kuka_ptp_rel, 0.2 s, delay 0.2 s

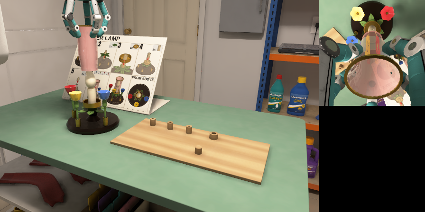R joints -16 35 90 0 55 21, 628 161 293, 0 0 -100, 100 -9 0, 56, tips 0 -33 146, 34 -11 146, 22 30 146, -22 30 146, -32 -10 146. Torso joints 830. Base. Camera -17 -339 338, 87 36 -33, 38 -92 1

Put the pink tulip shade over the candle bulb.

PTP_REL {A1 0.01, A2 2.80, A3 0.08, A4 0.01, A5 -2.89, A6 -0.03}
GRIP(41.4)
